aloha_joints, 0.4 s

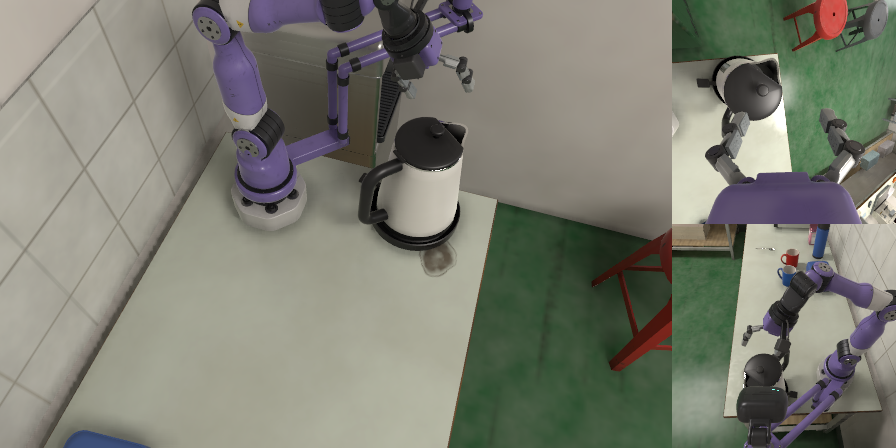R joints -39 -13 90 -46 70 -47, 166 249 336, 19 47 -86, 67 58 46, 82. Camera 646 -172 924, -48 24 -84, 45 89 0
[-0.685, -0.228, 1.566, -0.811, 1.229, -0.819, 1.00]

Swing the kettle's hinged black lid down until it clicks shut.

done
